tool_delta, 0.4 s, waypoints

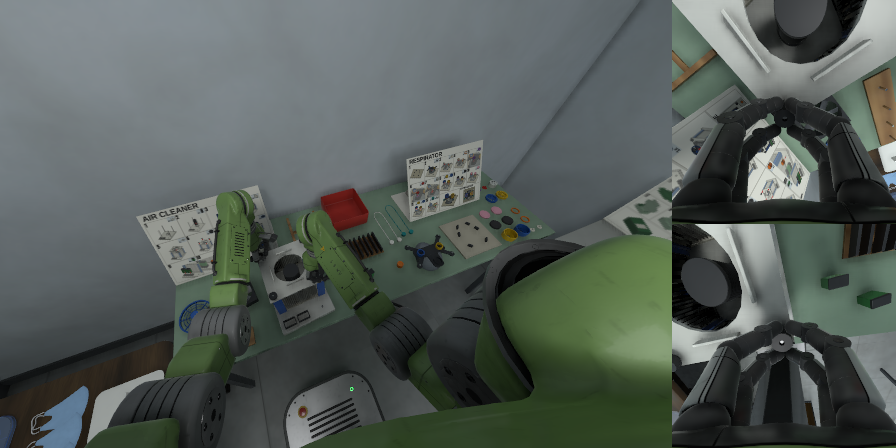R -52 709 347, 0 100 0, 97 0 25, 2, tips 19 -8 147, 18 9 147, -18 9 147, -18 -8 147. L -268 708 421, 0 100 0, -20 0 -98, 1, tips 18 8 146, 18 -9 147, -18 -11 146, -18 11 146. Base. Head -21 52. Camera 884, 0 79 62, 100 0 0

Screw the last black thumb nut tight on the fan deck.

R500500499500500593498t500522489i500470483m500471483r500530483 L500500500500500593499t500494499i500508498m500509499r500491499 B500500500 E500500
